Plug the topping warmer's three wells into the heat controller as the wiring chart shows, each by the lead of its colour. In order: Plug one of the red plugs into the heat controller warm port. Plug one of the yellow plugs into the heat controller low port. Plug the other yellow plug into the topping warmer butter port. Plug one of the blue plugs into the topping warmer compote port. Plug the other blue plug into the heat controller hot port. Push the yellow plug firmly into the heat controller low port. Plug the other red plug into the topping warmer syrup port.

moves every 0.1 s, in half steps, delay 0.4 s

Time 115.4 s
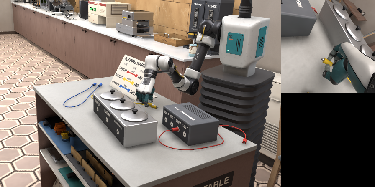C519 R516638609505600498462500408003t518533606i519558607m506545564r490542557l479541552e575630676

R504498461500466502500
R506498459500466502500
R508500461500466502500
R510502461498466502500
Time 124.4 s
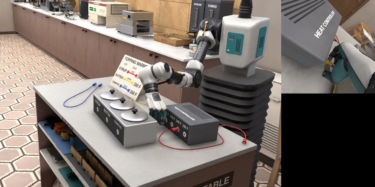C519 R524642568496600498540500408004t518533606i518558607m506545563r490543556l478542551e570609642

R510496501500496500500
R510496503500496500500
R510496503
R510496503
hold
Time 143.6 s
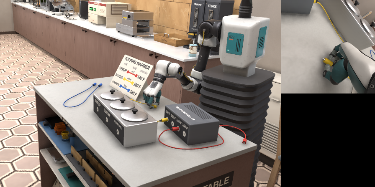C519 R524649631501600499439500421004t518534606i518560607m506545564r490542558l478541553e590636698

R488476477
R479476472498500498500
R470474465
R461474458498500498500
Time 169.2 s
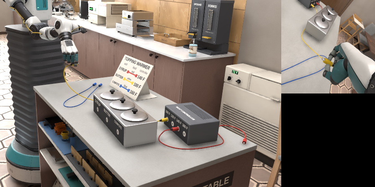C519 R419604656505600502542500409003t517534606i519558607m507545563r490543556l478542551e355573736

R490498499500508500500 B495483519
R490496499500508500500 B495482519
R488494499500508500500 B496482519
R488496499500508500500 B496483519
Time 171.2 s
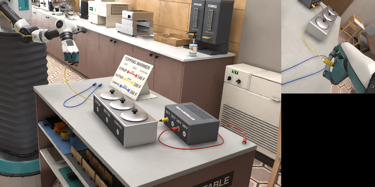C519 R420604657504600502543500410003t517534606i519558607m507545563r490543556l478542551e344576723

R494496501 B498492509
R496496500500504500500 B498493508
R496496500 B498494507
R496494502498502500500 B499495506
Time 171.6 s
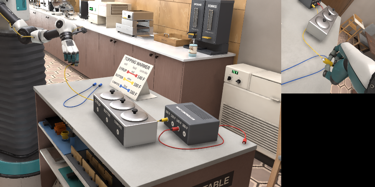C519 R420604657505600502543500410003t517534606i519558607m507545563r490543556l478542551e343577722

R496496502 B499495505
R496498502500502500500 B499496504
B499497504
B500498503
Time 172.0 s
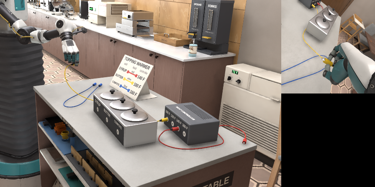C519 R420604657505600502543500410003t517534606i519558607m507545563r490543556l478542551e342577720

hold
R494496499500502500500 B500499500
R483496490 B499499501
R481496488500502498500
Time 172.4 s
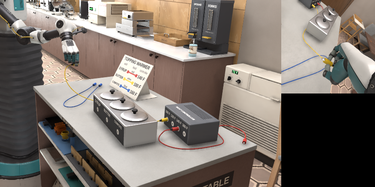C519 R420604657504600502543500410003t517534606i519558607m507545563r490543556l478542551e341577719

R487496493500502500500 B499498502
R496496498498502500500 B499497503
R498496500498502500500 B498496505
R496498500500502500500 B498495505
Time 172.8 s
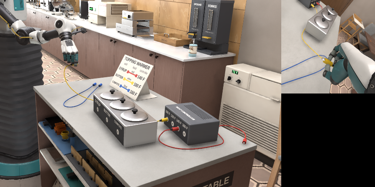C519 R419604656505600502542500409003t517534606i519558607m507545563r490543556l478542551e341578718

R496494502500504500500 B498494506
R496494500 B498494507
R496496500500504500500 B497493508
R496496498 B497492509
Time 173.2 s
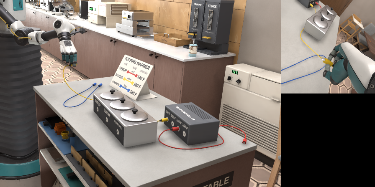C519 R418605655505600501542499409003t517534606i519558607m507545563r490543556l478542551e339578717

R494496499500504500500 B496491510
R494496499500504500500 B496490511
R494496499500504500500 B496489511
R494496499500506500500 B496489512
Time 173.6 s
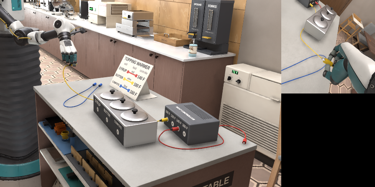C519 R418604655505600502541500409003t517534606i519558607m507545563r490543556l478542551e339578716

R494498499500506500500 B495488513
R494496501498506500500 B495487514
R494496501500506500500 B495487514
R494496499500506500500 B495487515
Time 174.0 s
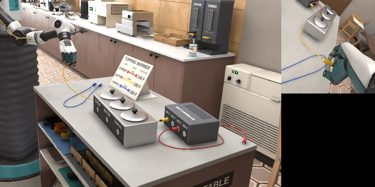C519 R418604655505600502542500409003t517534606i519558607m507545563r490543556l478542551e337578714

R494496497500506500500 B494486516
R492496497500506500500 B494485516
R492496497500506500500 B494485516
R492496497500506500500 B494485517
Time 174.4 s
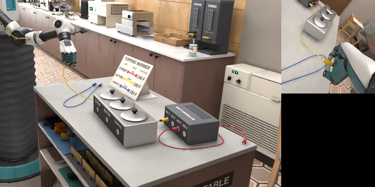C519 R418604655505600502541500409003t517534606i519558607m507545563r490543556l478542551e336578712

R494496499498508500500 B494484517
R492496497498508500500 B494484517
R492496497500508500500 B494483518
R492496497500508500500 B494483519
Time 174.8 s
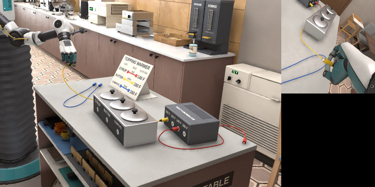C519 R418604655505600502542500409003t517534606i519558607m507545563r490543556l478542551e335578708

R492496497500508500500 B494483518
R492496497500508500500 B493483518
R492496497500508500500 B493483518
R492496497500506500500 B493483519
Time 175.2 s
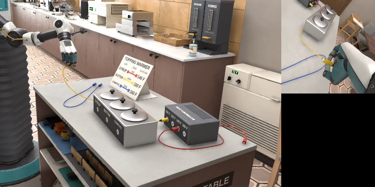C519 R418604655505600501541499409003t517534606i519558607m507545563r490543556l478542551e333579705

R492496497500506500500 B494483519
R492496497500508500500 B494483519
R492496497500508500500 B493483518
R492496497500508500500 B493484518
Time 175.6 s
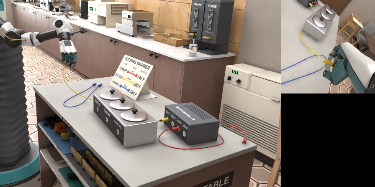C519 R418604655505600501541499409003t517534606i519558607m507545563r490543556l478542551e332579701

R490494497500508498500 B494484518
R490496497498508500500 B494484517
R494498497498506500500 B494484517
R494498497500506500500 B494484517
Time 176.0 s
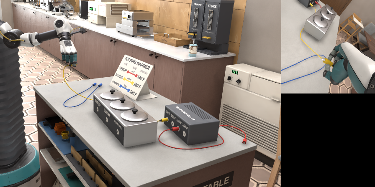C519 R418605655504600502541500409003t517534606i519558607m507545563r490543556l478542551e331579698

R492496497500506500500 B494485517
R492496497500506500500 B494486516
R492494499500506500500 B495486515
R492496499500506500500 B495486514
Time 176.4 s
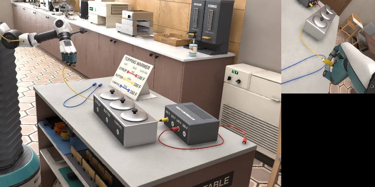C519 R418604655505600501541499409003t517534606i519558607m507545563r490543556l478542551e330579694

R494496497500506500500 B495487514
R494498497500506500500 B495488514
R492496499500506500500 B495488513
R494496501500506500500 B495489512
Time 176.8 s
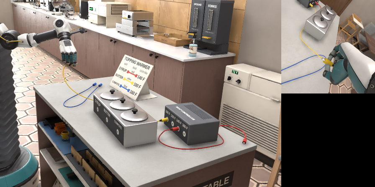C519 R418604655505600502541499409003t517534606i519558607m507545563r490543556l478542551e329579691

R494496499 B496490511
R494496499500504500500 B497491510
R494496499500504500500 B497491509
R496496498498504500500 B497492509
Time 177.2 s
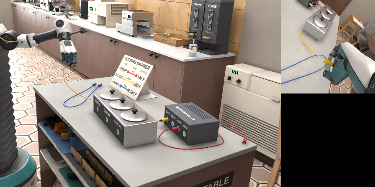C519 R418604655505600502541500409003t517534606i519558607m507545563r490543556l478542551e329579688

R494496499 B497493508
R494496501500502500500 B497494507
B497494506
R496496500500504500500 B498495505
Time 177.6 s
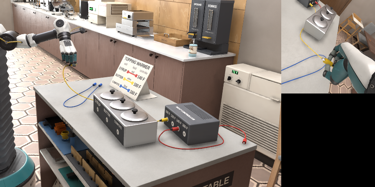C519 R418604655505600502541500409003t517534606i519558607m507545563r490543556l478542551e328579686

B499496504
B499497503
R498496502
B500499501
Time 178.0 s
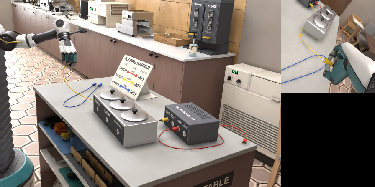C519 R418604655505600501542499409003t517534606i519558607m507545563r490543556l478542551e328579684

hold
hold
hold
hold
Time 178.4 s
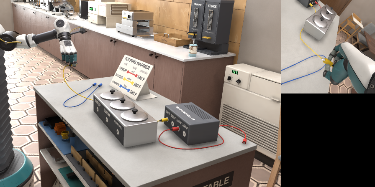C519 R418604655505600501541499409003t517534606i519558607m507545563r490543556l478542551e328579683

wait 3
R498502502
R498514502e500518498
R496532502e500536498
R496550502e500552498
R498550502e500552498
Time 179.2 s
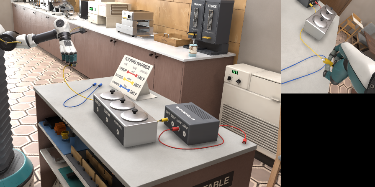C519 R418604655505600501541499409003t517534606i519558607m507545563r490543556l478542551e328579683

R498546502e502548498
R498538502e502546498
R498530502e504544500
R498518502e508540499
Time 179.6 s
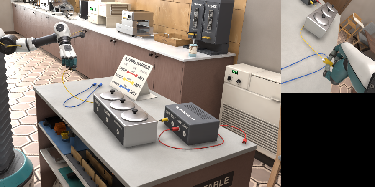C519 R418611655504600501541499409003t517534606i519558607m507545563r490543556l478542551e328585683

hold
hold
hold
hold
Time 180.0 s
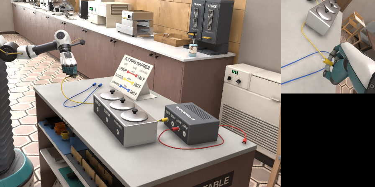C519 R418621655505600501541499409003t517534606i519558607m507545563r490543556l478542551e328595683

hold
hold
hold
hold
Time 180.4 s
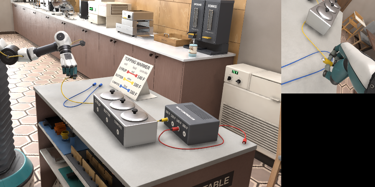C519 R418621655505600501541499409003t517534606i519558607m507545563r490543556l478542551e329598683

B500497500
B501489500
B501479500
B502468500
B503459499
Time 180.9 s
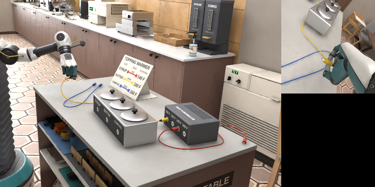C519 R418622655505600501541499409003t517534606i519558607m507545563r490543556l478542551e329598683

B504451499
B504446499
B503444500
B503443500
